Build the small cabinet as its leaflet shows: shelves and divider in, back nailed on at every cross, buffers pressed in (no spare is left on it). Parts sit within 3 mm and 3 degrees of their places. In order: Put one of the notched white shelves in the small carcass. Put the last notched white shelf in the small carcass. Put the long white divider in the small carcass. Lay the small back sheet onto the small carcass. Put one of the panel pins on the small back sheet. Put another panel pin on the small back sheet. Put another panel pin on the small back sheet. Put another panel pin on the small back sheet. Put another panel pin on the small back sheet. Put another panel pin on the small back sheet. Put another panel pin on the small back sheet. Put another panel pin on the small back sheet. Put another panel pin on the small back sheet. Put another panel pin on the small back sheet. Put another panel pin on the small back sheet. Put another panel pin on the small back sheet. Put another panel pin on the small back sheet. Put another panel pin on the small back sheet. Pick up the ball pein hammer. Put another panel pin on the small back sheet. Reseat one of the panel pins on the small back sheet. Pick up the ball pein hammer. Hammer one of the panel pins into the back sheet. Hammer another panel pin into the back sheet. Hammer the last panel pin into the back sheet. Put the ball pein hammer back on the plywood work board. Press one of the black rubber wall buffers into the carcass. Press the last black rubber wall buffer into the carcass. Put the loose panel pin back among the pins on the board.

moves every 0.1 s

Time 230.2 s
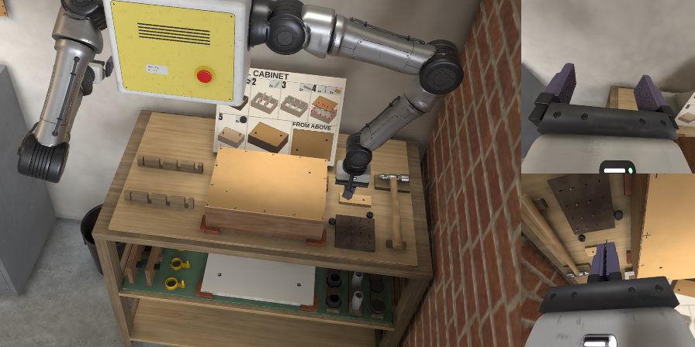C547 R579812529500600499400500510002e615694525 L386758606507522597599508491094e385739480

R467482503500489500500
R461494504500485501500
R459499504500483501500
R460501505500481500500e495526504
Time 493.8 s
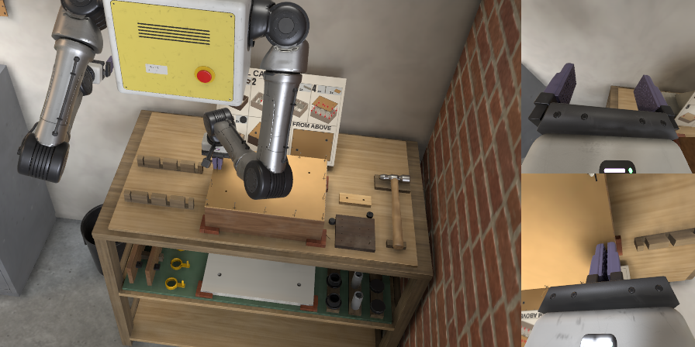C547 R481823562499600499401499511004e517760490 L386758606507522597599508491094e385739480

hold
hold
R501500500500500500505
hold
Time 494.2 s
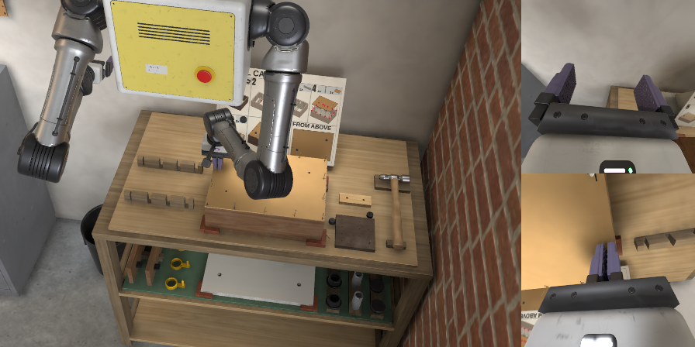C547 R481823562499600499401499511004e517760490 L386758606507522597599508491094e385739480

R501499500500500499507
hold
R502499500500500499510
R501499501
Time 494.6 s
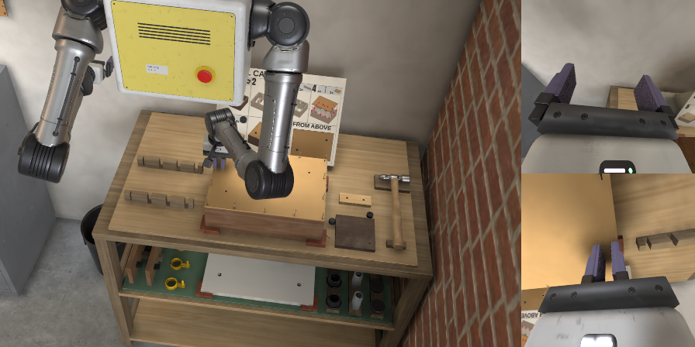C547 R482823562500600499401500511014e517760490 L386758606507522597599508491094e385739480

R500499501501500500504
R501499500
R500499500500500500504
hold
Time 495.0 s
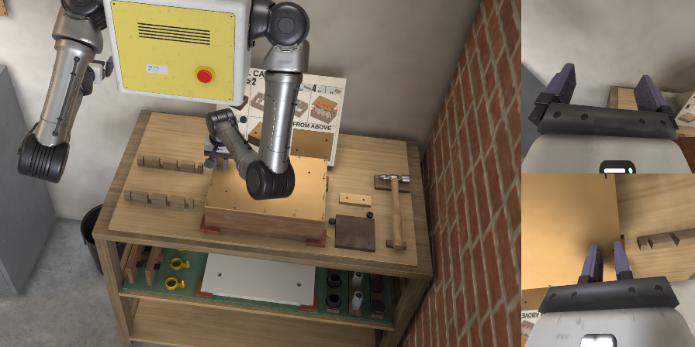C547 R483823562500600499401500511021e518760490 L386758606507522597599508491094e385739480

R499499500500500500504
R500499500
R499499500500500500503
R500499500
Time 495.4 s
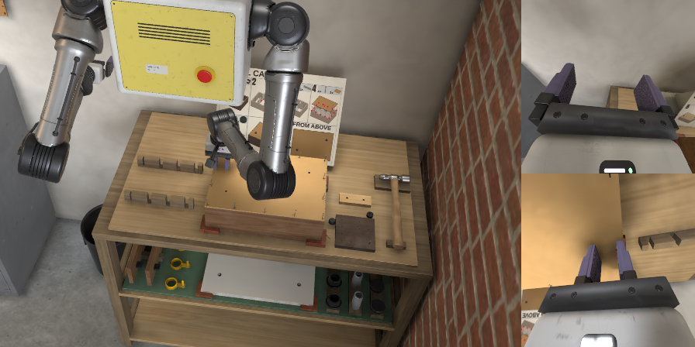C547 R484823562500600499401500511028e518760490 L386758606507522597599508491094e385739480

R500499500500500500504
hold
R500500500501500500504
hold
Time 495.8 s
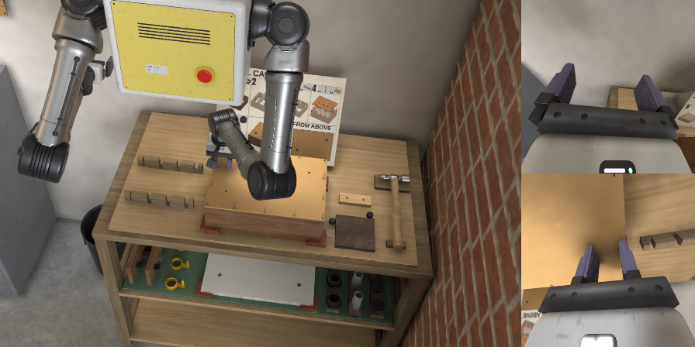C547 R485823562500600499401500511034e519760490 L386758606507522597599508491094e385739480

R500500500500501500504
hold
R499500500500500500504
R500500500
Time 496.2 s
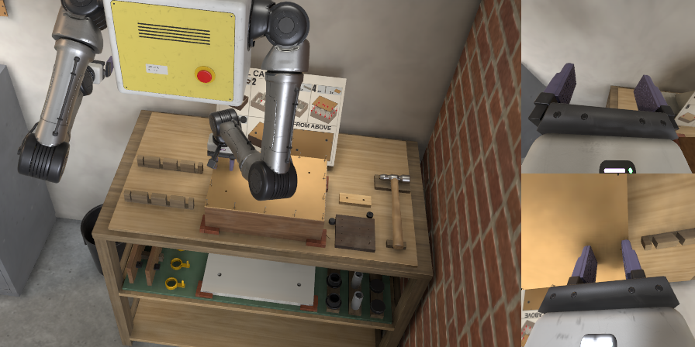C547 R486823562500600499401500511042e520760489 L386758606507522597599508491094e385739480

R499499500500500500504
R500499500
R499500500500500500504
R500500500
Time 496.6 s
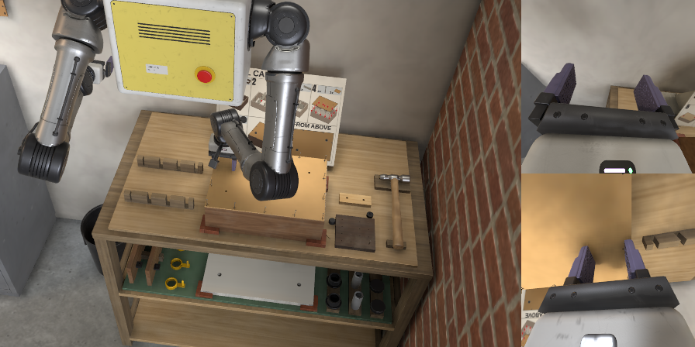C547 R487823562500600499401500511049e520760489 L386758606507522597599508491094e385739480

R500500500501500500504
hold
R500500500500500500504
hold
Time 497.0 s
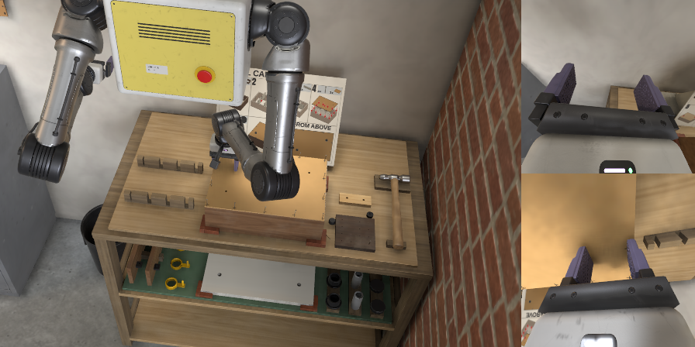C547 R487823562500600500401500511056e521759489 L386758606507522597599508491094e385739480

R499500500500500500503
R500500500
R500500500
hold
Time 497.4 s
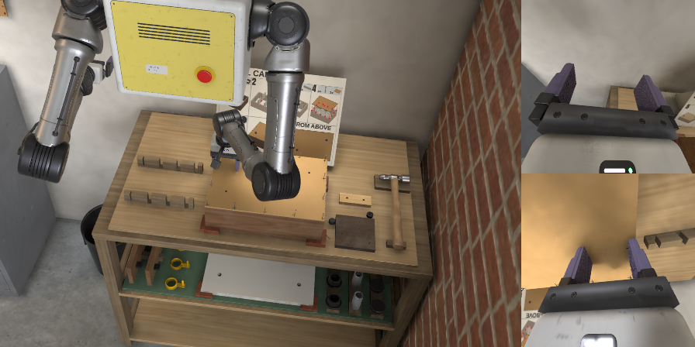C547 R488823562499600500401499511059e522759489 L386758606507522597599508491094e385739480

R501500500
hold
hold
hold
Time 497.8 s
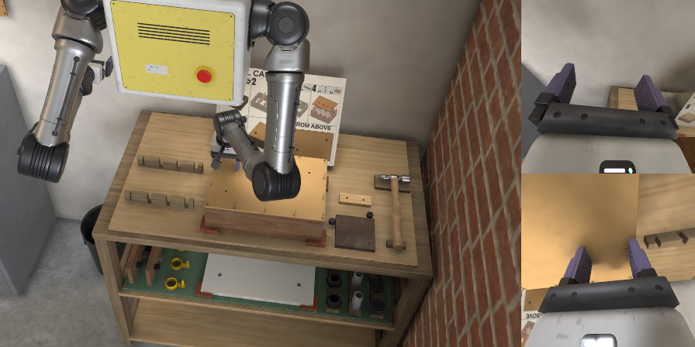C547 R488823562499600500401499511060e522759489 L386758606507522597599508491094e385739480

hold
hold
hold
hold
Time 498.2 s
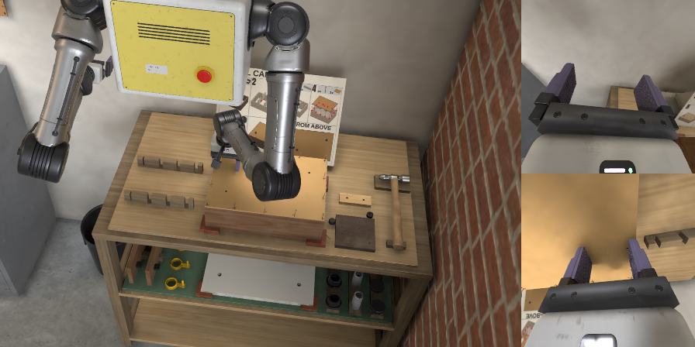C547 R488823562499600500401499511060e522759489 L386758606507522597599508491094e385739480

hold
hold
hold
hold
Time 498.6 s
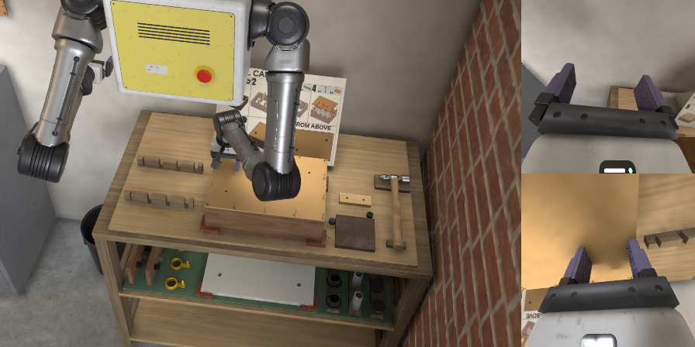C547 R488823562499600500401499511060e522759489 L386758606507522597599508491094e385739480

R500500500500500500500
R500500500500500501500
R500500500500500502500
R500500500500500503500
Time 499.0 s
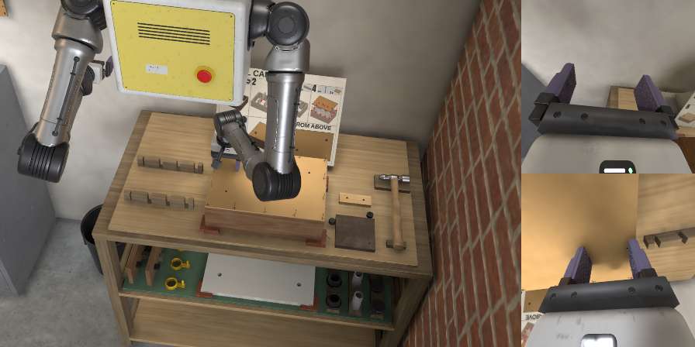C547 R488823562498600499401498511060e522759489 L386758606507522597599508491094e385739480

hold
hold
hold
hold
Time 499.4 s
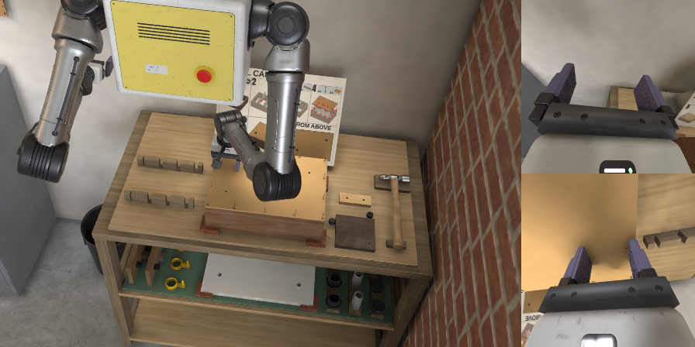C547 R488823562497600499401497511060e522759489 L386758606507522597599508491094e385739480

hold
hold
hold
R499501500501500503500
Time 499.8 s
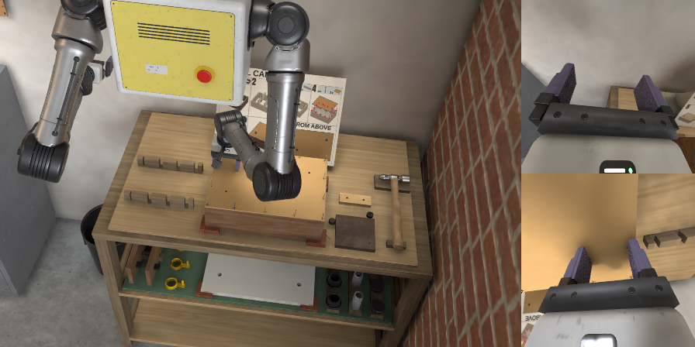C547 R488823562497600499401497511060e522759489 L386758606507522597599508491094e385739480

R498501500501500505500
R498502501501500506500
R497502501501500507500
hold
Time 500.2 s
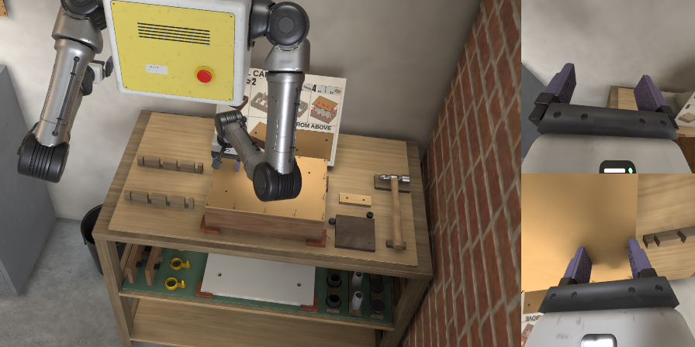C547 R488823562496600500401496511060e522759488 L386758606507522597599508491094e385738480

hold
hold
hold
hold
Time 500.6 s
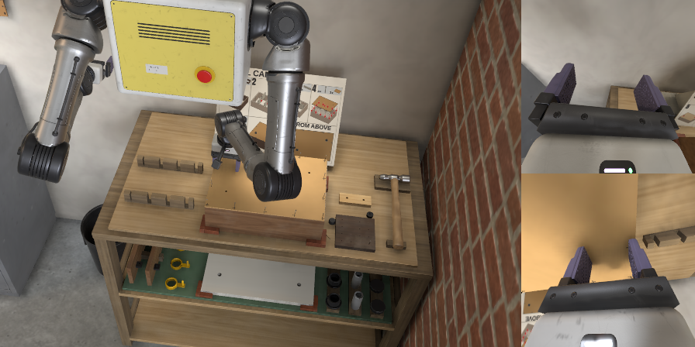C547 R488823562496600500401496511060e522759488 L386758606507522597599508491094e385739480

hold
hold
hold
R497503500501500508500
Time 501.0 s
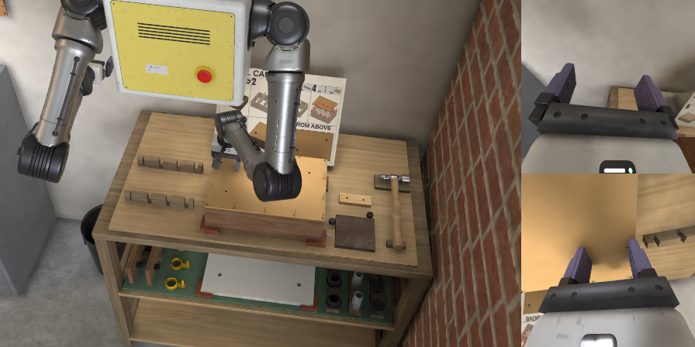C547 R488823562496600500401496511060e522759488 L386758606507522597599508491094e385739480

R496503500501499510500
R496503500501499511500
R495503500501499512500
hold
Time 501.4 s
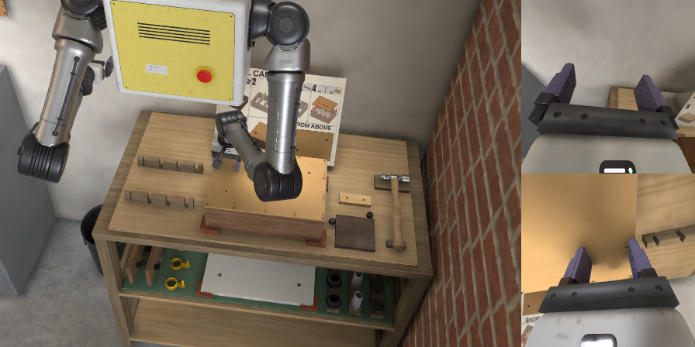C547 R488823562495600500401495511060e523759488 L386758606507522597599508491094e385739480

hold
hold
hold
hold
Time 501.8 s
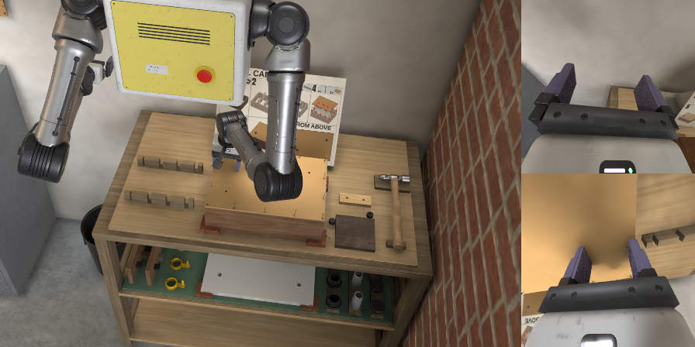C547 R488823562494600501401494512060e523759488 L386758606507522597599508491094e385739480

hold
hold
hold
hold
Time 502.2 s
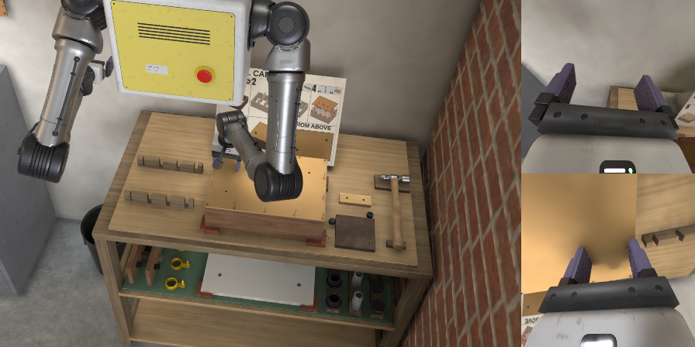C547 R488823562494600501401494511060e523759488 L386758606507522597599508491094e385739480

hold
hold
R495503500501499512500
R495503500501499513500
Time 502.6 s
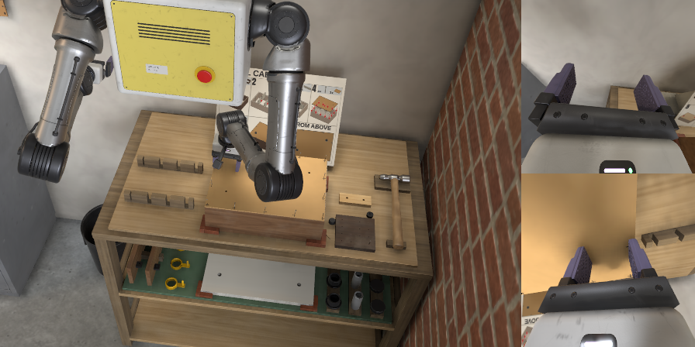C547 R488823562493600501401493511060e523759488 L386758606507522597599508491094e385739480

R494503500501499514500
R494504500501499513500
R494504500501499512500
hold
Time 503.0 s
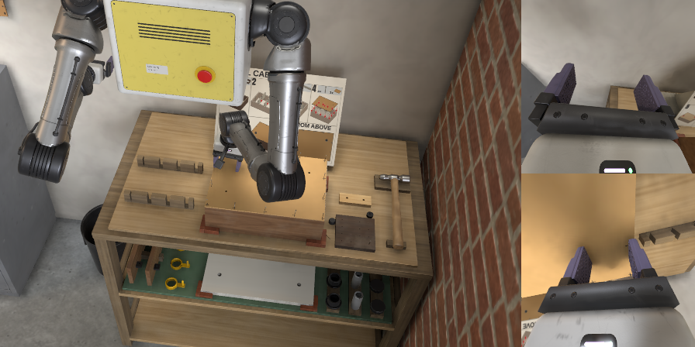C547 R488823562489599501401489512060e524759487 L386758606507522597599508491094e385739480

hold
hold
hold
hold
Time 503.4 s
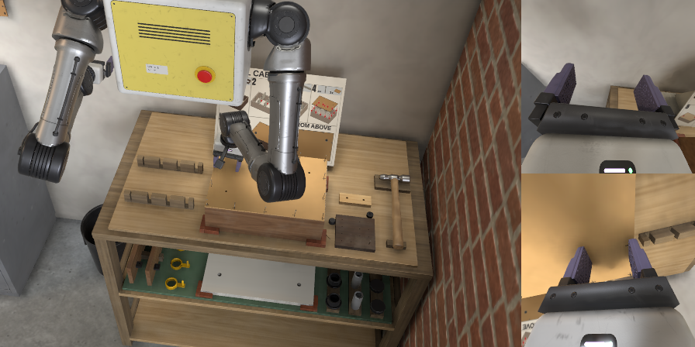C547 R488823562489599501401488512060e525758487 L386758606507522597599508491094e385739480

hold
hold
hold
R494504500501499511500
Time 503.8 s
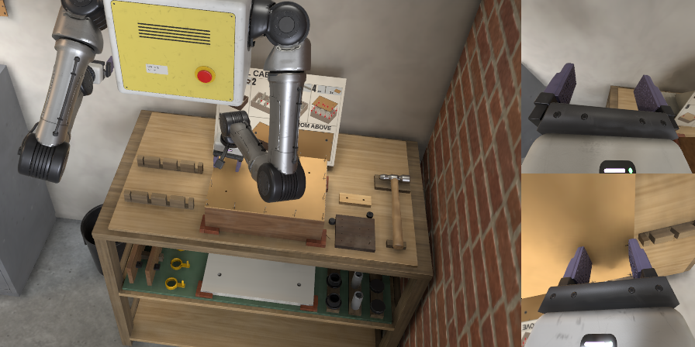C547 R488823562488599501401488512060e525758487 L386758606507522597599508491094e385739480

R495503500501499512500
R495502499501499512500
R496501499501499512500
hold
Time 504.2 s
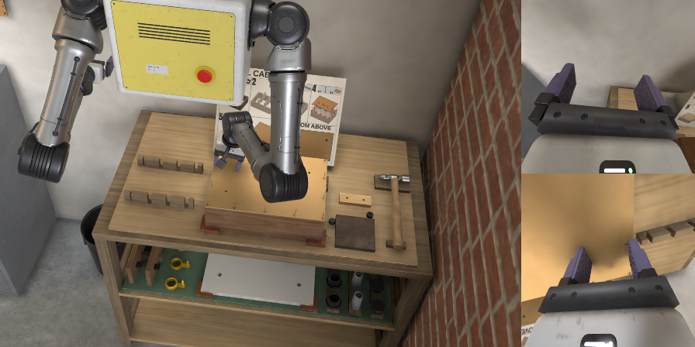C547 R488822562483599502402483512060e526758487 L386758606507522597599508491094e385739480

hold
hold
hold
hold
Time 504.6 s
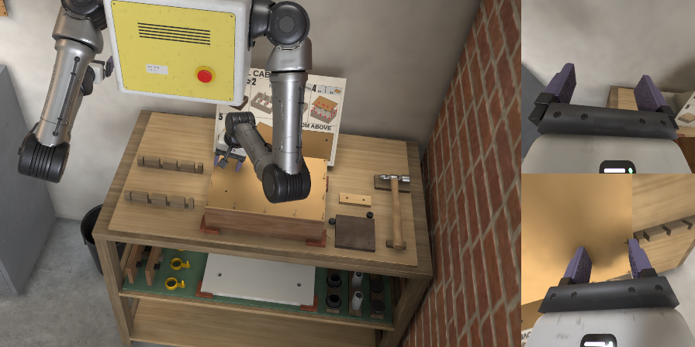C547 R488822562479598503403479511060e528758486 L386758606507522597599508491094e385739480

hold
hold
R496504499500499504500
R497503499500499505500
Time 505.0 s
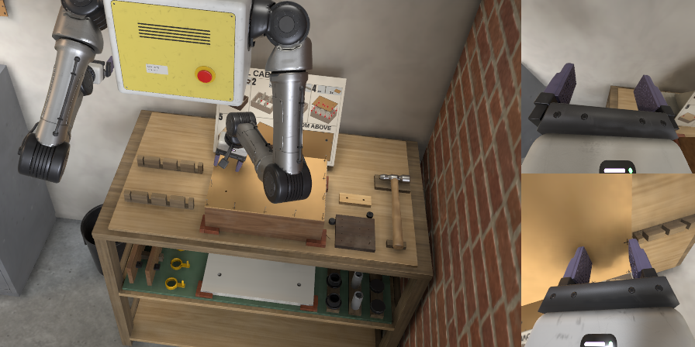C547 R488822562478598503403478511060e528758486 L386758606507522597599508491094e385739480

R497503499500499505500
R498502499500499505500
hold
hold
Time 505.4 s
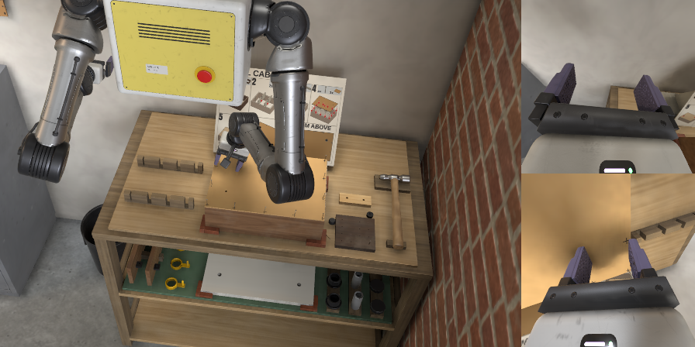C547 R488821562474596503404473511060e530757486 L386758606507522597599508491094e385739480

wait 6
R498502499
R498500499
R498498499
R498496499
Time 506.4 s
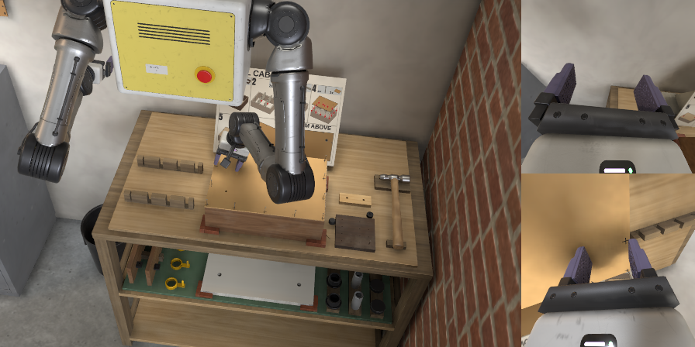C547 R488821562473596503404473510060e530757486 L386758606507522597599508491094e385739480

R500495500
R501494500
R500494500
R500494500
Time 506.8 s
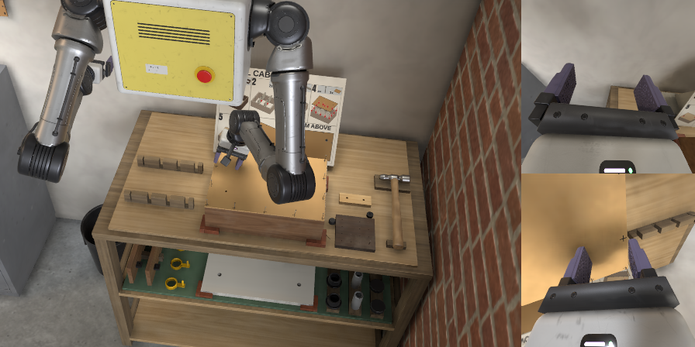C547 R488819562472596503404472510060e531757485 L386758606507522597599508491094e385739480

R500494500
R500495500
hold
hold
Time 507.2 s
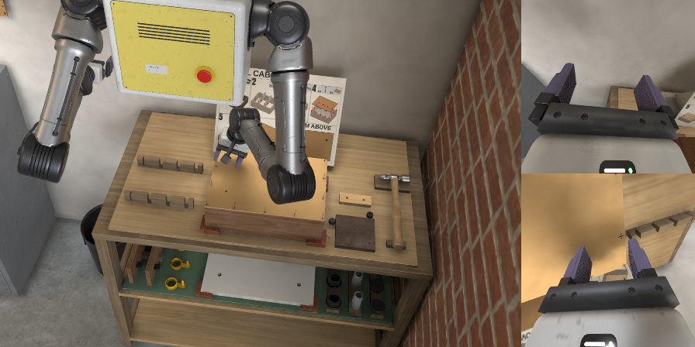C547 R488816561472596503405472510060e531757485 L386758606507522597599508491094e385739480

hold
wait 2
R496498501500500497500 L506505498500504499495
R492495502499500494500 L512510495501508499490
R486491503499500491500 L518516491501512498500
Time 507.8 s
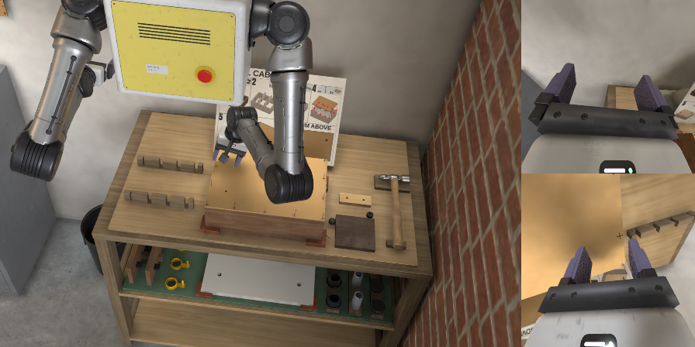C547 R486816562476597502403476510060e528757486 L388760605512521597599507486093e379736480

R483489504499500488500 L523519488502515498487
R483488504499500487500 L526522487501517497500e430475522
R482488504498500487500 L525522487501518497495
R486490503499500490500 L525522487501517497500
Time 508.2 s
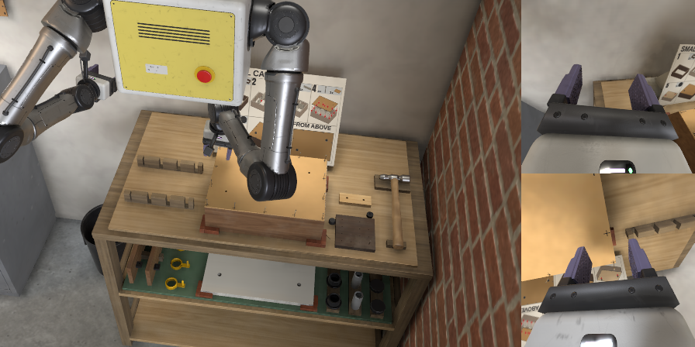C547 R479811563493600500401493511060e518759489 L398768600534519592594504465075e353727488

R490493503499500493500 L526522486502517497495
R497496500499500496500 L527523485502518497500e454494553
L525522486501518498495e459497558
L524522487501518498500
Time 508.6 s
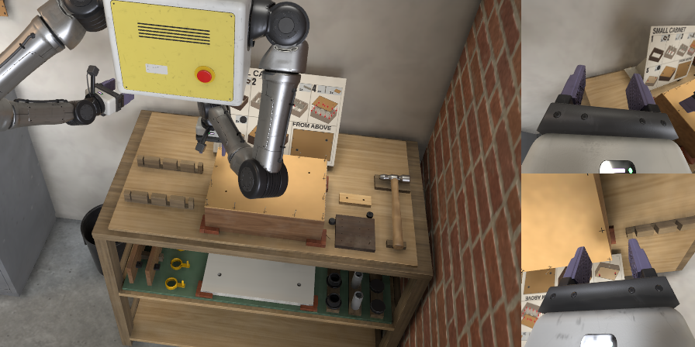C547 R477809564500600499401500511060e514760490 L408777594556515582583501444065e335724508

L525522486501517497495
L526522486501518497500
L526522486501518497495e494513543
L526522486501518498500e497514543
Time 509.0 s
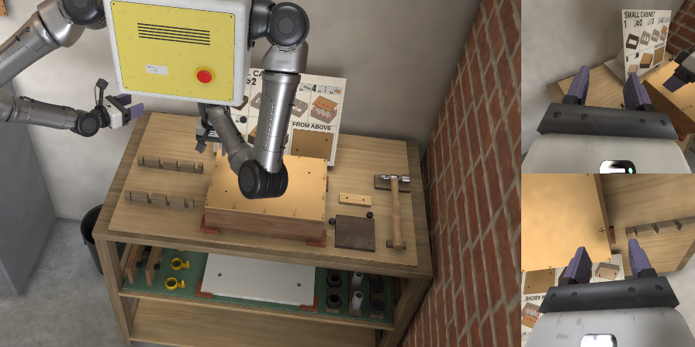C547 R477809564500600499401500511060e514760490 L417785588572511568569500427055e330728526

L526521486502517498495e501515543
L526522486502517497500e504517543
L525522486501518497495e508517542
L527521485501518498500e511518540
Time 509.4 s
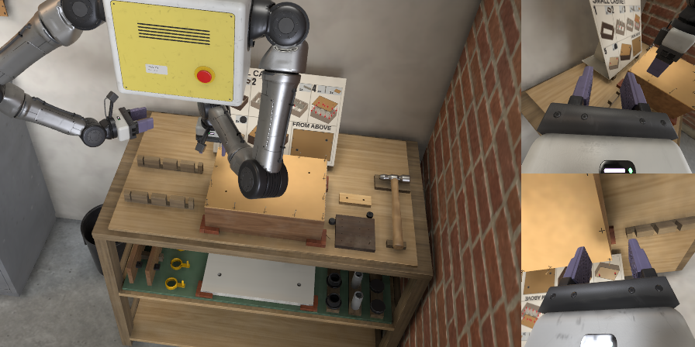C547 R477809564500600499401500511060e514760490 L428795581588506547547499412045e332735543

L529520484501518498495e514518539
L530520484500518498500e518520540
L531519484500518498495e521519541
L531519485500517498500e524518541
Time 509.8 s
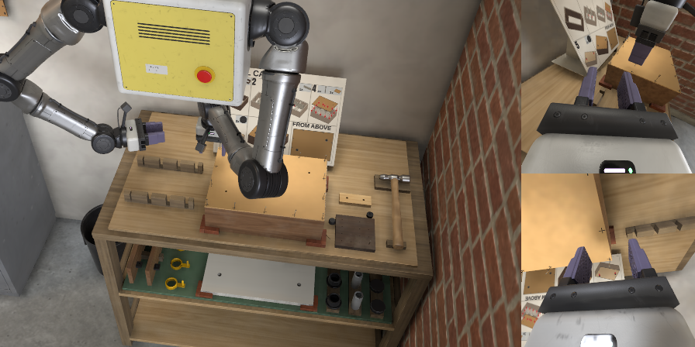C547 R477809564500600499401500511060e514760490 L440803574597503524524499403035e339742559

L530519485500517499495e528518541
L530519484500518499500e532516542
L530519484501518499495e536516541
L532517485500515499500e539516537
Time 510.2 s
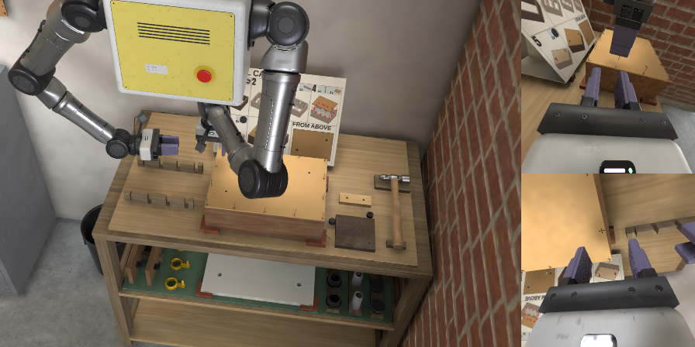C547 R477809564500600499401500511060e514760490 L452811568600501499499499400025e352749575

L533513488500512499495e539514532
L529507492500507499500e532510523
L523503496500503500500e523506515
L512501497
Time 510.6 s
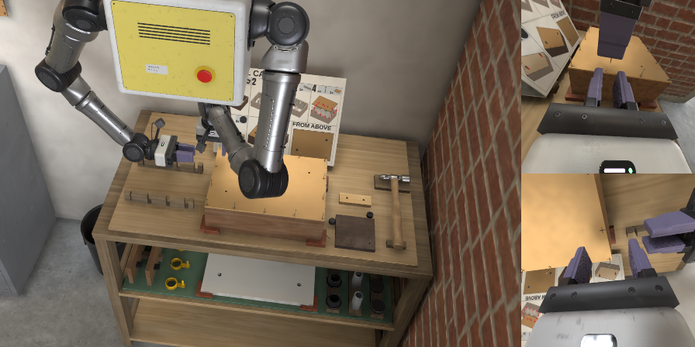C547 R477809564500600499401500511060e514760490 L463815564599499488488499401020e365754585

L504500499
hold
hold
hold
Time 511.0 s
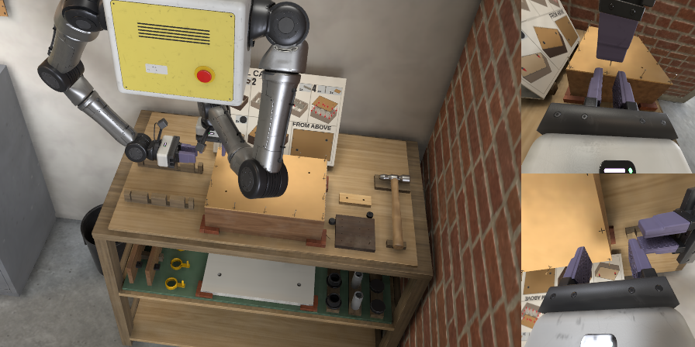C547 R477809564500600499401500511060e514760490 L464815564599500488488499401020e366754585

L505499499500500500496
L510499499500500500492
L514498498
L514497498500500500493
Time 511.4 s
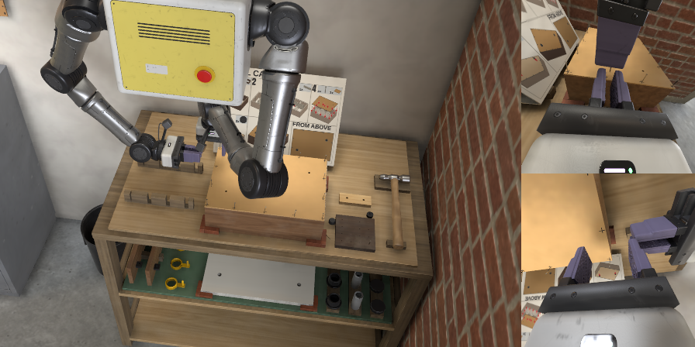C547 R477809564500600499401500511060e514760490 L468814563599500488488499401008e368755585

L512497498
L511498499
L507499500
hold
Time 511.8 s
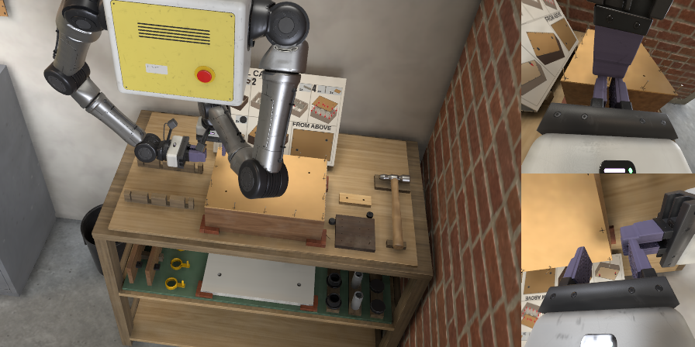C547 R477809564500600499401500511059e514760490 L472814562599500488488499401008e370756585

hold
L500500500500500500492
L501500500
hold
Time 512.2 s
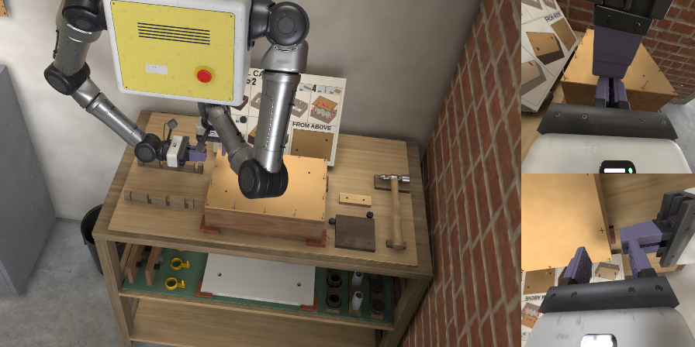C547 R477809564500600499401500511059e514760490 L472814562599500488488499401002e370756585

hold
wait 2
R500499500
R500498500
R500497500 L500500500
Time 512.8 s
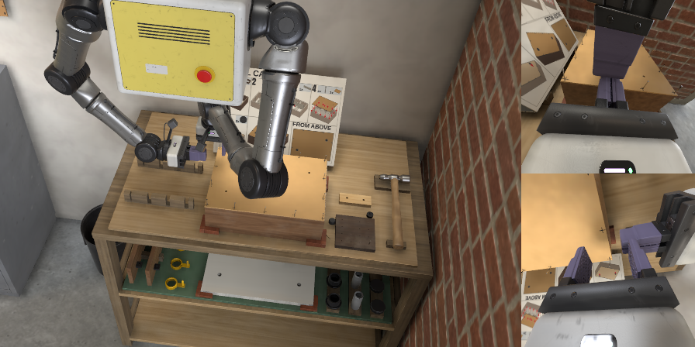C547 R477809564500600499401500511059e514760490 L472814562599500488488499401001e370756585

R499497500
R499496501
R499495501
R499494501
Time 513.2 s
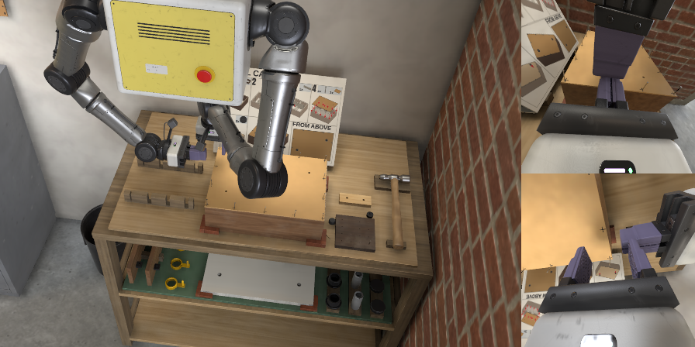C547 R477808564501600499401501511059e513760490 L472813562599499488488499401001e370756585

R499493500
R499492500
R498492500
R498492501
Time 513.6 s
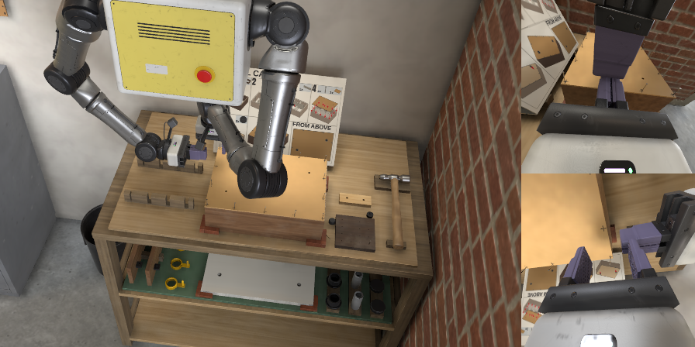C547 R477807564501600499401502511059e513760490 L472812562599498488488499401001e370756585

hold
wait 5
R499492500
R499491500
R500490500
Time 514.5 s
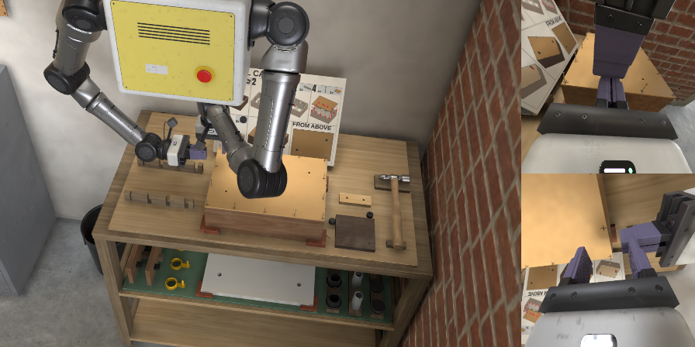C547 R477807564502600499401502511059e513760490 L472812562599498488488499401001e370756585

R500490500
R500490501
R500490501
R500489501
